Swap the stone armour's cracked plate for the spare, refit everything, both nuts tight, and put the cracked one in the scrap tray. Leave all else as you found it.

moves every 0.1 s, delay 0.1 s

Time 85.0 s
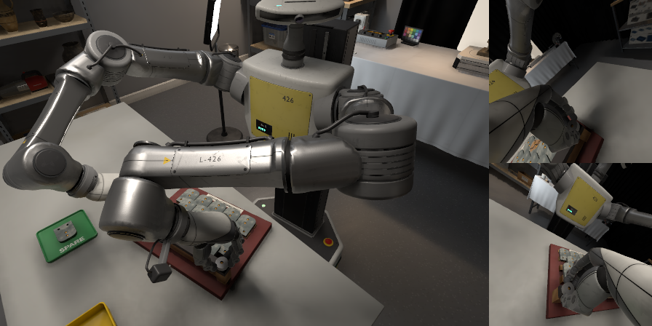C540 R428626363500600500588500547018t516534634i526568636m507568635r490543569e411556429 L482625328501600500412501452018t516466634i525432635m506432635r489457568e540558329

Rt501511497r500500497 Lt501488497r500500497
Rt501511497r500500497 Lt501488497r500500497
Rt501511497r500500497 Lt501488497r500499497
R501499501500492500500t501511497r500501497 L501499501500492500500t500488497r500499497
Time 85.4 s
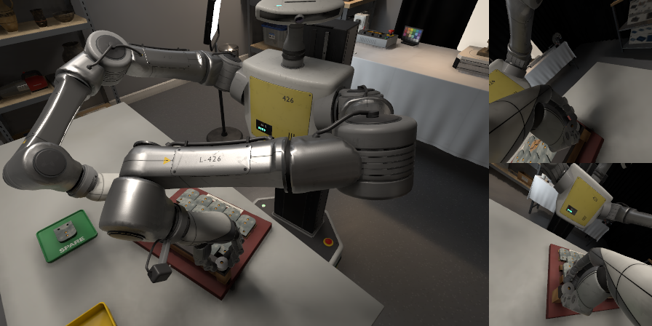C540 R428626363500600500588500547018t516534634i526568635m507568635r490543565e411556429 L482625328501600500412501452017t516466634i525432635m506432635r489456564e540558329

R501498501500480500500t501511497r500501497 L501499501500480500500t500488497
R501498500500473500500t501511497e517505478 L501499500500473500500t500488497r500499498e506500498
R501499501500471500500t501511497r500501498e519503478 L502499500499471501500t500488497e509499497
R501498501500470500500t501511497 L502498500499471501500t500488497r500499499e512499497
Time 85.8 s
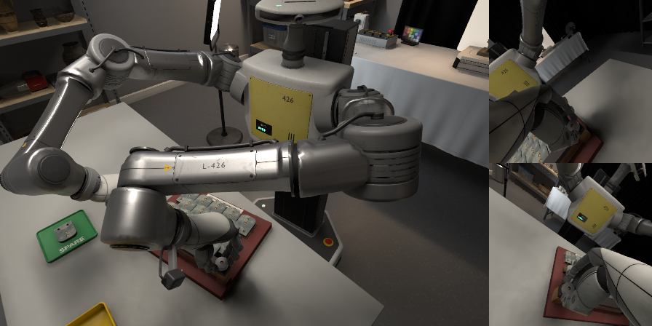C540 R428625363501600499572500570018t516534634i526568636m507568635r490544562e416557423 L482625328501600500429500430017t516466634i525432635m506432635r489455561e544557328

R501498500500471501500t501510497r499502499 L502499500500471500500t500488497r500498499e513500496
R501498500500471501500t500508498i499495499m500496499 L501499500500470500500t500488496e515499496
R501498501500471501500t500509497i499494498m500495498 L501499500500470500500t500488496e517498496
R501499501500471500500t500510497i499493498 L502499500500471501500t500488496
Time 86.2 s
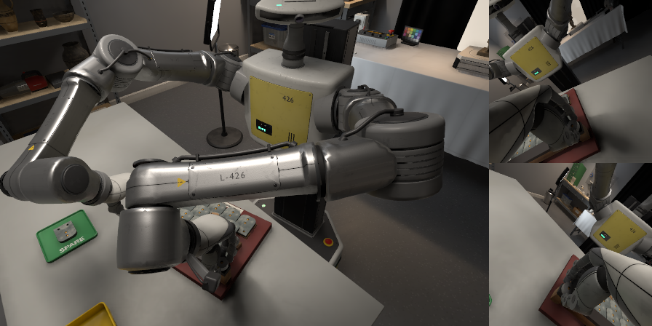C540 R428625363501600499537500593018t516534634i526568636m507568636r489546560e422555418 L482625328501600499464500407017t516466634i525432635m506432635r489453560e551555327

R501498501500471500500t501510498 L502499500500471501500t500488497e524505494
R501498501500471501500t501510497 L502499500500471500500t500489497e526508493
R501498501500471501500t501511497m499494498 L501499501500471500500t500489497e528510493
R501498501500471500500t501511497 L501499501499470501500t500489497e528506495
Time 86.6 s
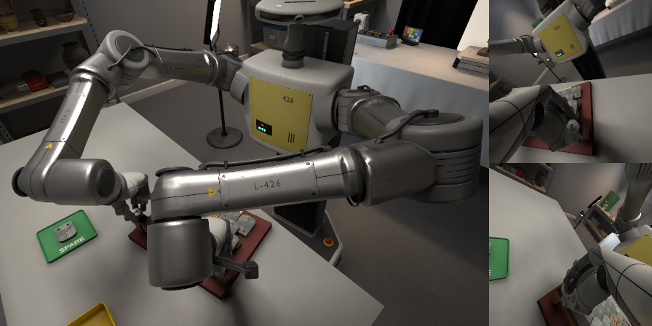C540 R428625362501600500496500600018t516534634i526568635m507568635r489547560e427551416 L482625328502600500505500400017t516466634i525432635m506432635r489453560e562557324

R501499501500471500500t501511497 L501498501499470501500t500489497e528500498
R501498501500471500500t501511497i498492498 L501498501500471501500t500489497e525494501
R501498501500471500500t501511497 L501499501500471501500t499489497
R501498501499471500500t500510497 L501498501499471500500t499489497
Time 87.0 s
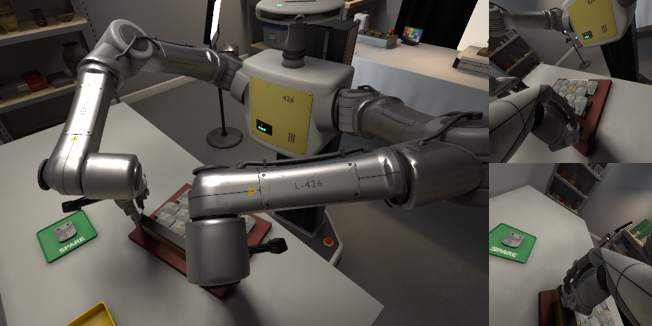C540 R428625362502600501456500590018t516534634i526568636m506568635r489547560e429546418 L483625328501600500545499411017t516466634i525432635m506432635r489453560e573555325

R501498501499471500500t500510497 L501498501499471500500t499489497
R501498501499471500500t500510497 L501498501499471501500t499489497e520485508
R501498501500471500500t500510497 L501498501499470501500t499489497e518482511
R501498502500471500500t500510497 L501498501499470501500t499489497e514479512
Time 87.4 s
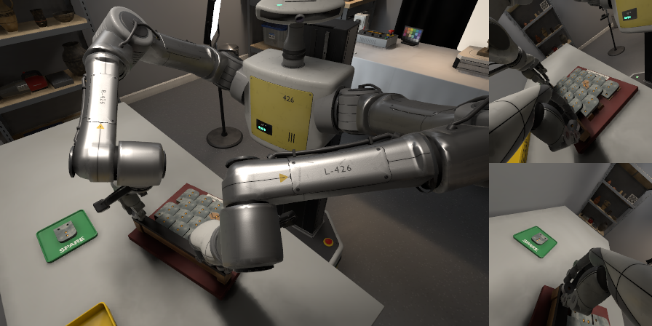C540 R429625362501600501423500564018t516534634i525568636m506568635r489547560e429541422 L483625328502600500577498437017t516465634i525432635m506432635r489453560e582548328

R501498502499471500500t500510497 L501498501499471500500t499489497e509476514
R501498502499471500500t500510497 L500499502499471500500t499489497e502470518
R501498502500471499500t500510497 L500499502499471501500t499489497e496466521
R500498501500473499500t500510497 L500499502498473501500t499489497e491465523
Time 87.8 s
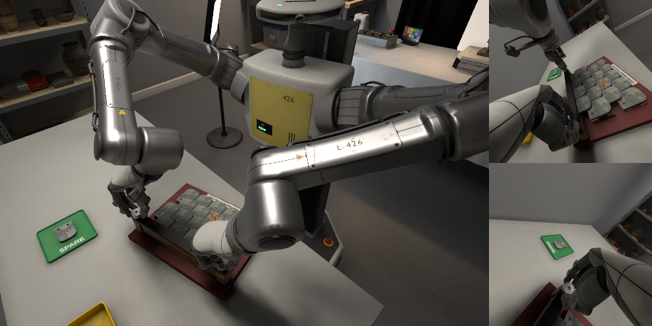C540 R429625362500600502404500527018t516534634i525568636m506568635r489547560e426536428 L483625328502600500597498474017t516466634i526432635m506433635r489453560e584537336

R500498501499475500500t500510497 L500499501498475500500t499489497i499506499e483463525
R501498501499477500500t500510497 L500498501499477500500t499489496e479465526
R501498501499480499500t499509498i499493498m501495498 L501499502500479500500t499488496e489482514
R501498501500482499500t499510497i499492497 L501499502500481500500t499488496e507507495
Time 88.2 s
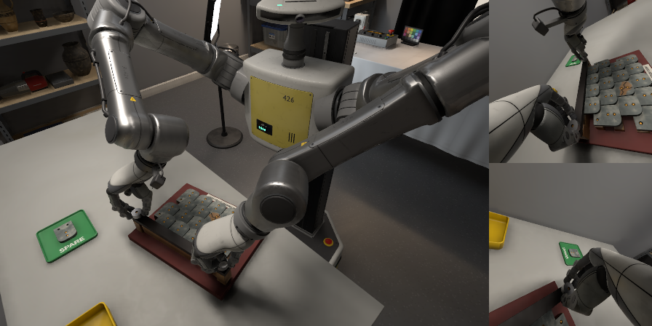C540 R429625362500600502400500491018t516534634i525568636m506568635r489547560e422534434 L483625328502600500600498509017t516466634i526432636m506433635r489453560e579524345

R501498501500482500500t499507498i499494498m500497498 L501499502500482501500t499488497e517523482
R501498501500478500500t499507498 L501499502499478501500t499489497e517530478
R501498501499474500500t499509497m500496498 L501499502499474500500t499489496e510529479
R500498502499472499500t499510497i499493498m500495498 L500499501499471501500t499489496e502526482
